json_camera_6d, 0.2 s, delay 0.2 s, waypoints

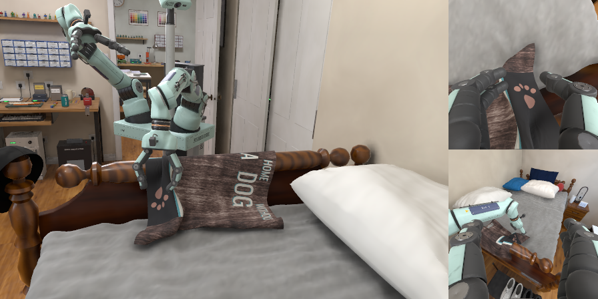R -431 -344 1175, 61 61 -50, -73 19 -66, 152, tips 0 -92 177, 15 91 178, -15 91 178. L -218 113 1097, -7 100 5, -100 -7 5, 65, tips 0 44 176, 15 -43 178, -15 -43 178. Camera 1526, 5 -95 -32
{"right": {"position": [-0.431, -0.344, 1.175], "rotation": [0.312, -0.766, -0.562, -0.725, 0.190, -0.662], "gripper": 0.152, "thumb": [0.000, -0.092, 0.177], "index": [0.015, 0.091, 0.178], "middle": [-0.015, 0.091, 0.178]}, "left": {"position": [-0.218, 0.113, 1.097], "rotation": [-0.050, 0.045, -0.998, -0.996, -0.073, 0.046], "gripper": 0.065, "thumb": [0.000, 0.044, 0.176], "index": [0.015, -0.043, 0.178], "middle": [-0.015, -0.043, 0.178]}}

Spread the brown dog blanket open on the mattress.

{"right": {"position": [-0.430, -0.343, 1.175], "rotation": [0.308, -0.766, -0.563, -0.733, 0.186, -0.654], "gripper": 0.152, "thumb": [0.000, -0.092, 0.177], "index": [0.015, 0.090, 0.178], "middle": [-0.015, 0.091, 0.178]}, "left": {"position": [-0.215, 0.127, 1.102], "rotation": [-0.151, 0.041, -0.988, -0.986, -0.075, 0.148], "gripper": 0.066, "thumb": [0.000, 0.044, 0.176], "index": [0.015, -0.043, 0.178], "middle": [-0.015, -0.043, 0.178]}}
